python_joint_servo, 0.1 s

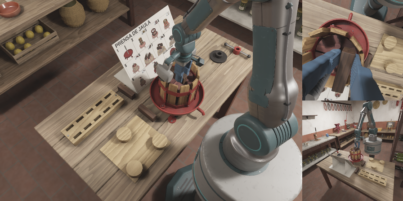R joints 21 19 131 0 29 -17, 396 -139 254, 0 0 -100, 6 100 0, 27. Torso joints 255. Base. Camera 98 430 1029, 35 -43 -83, -79 -62 -1
arm.servo_j([0.363, 0.337, 2.294, -0.001, 0.512, -0.305])
arm.gripper.move(0.027)
torso.move(0.255)
base.move(0.000, 0.000, 0.000)

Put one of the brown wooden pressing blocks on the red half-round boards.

arm.servo_j([0.363, 0.364, 2.299, -0.002, 0.477, -0.304])
arm.gripper.move(0.000)
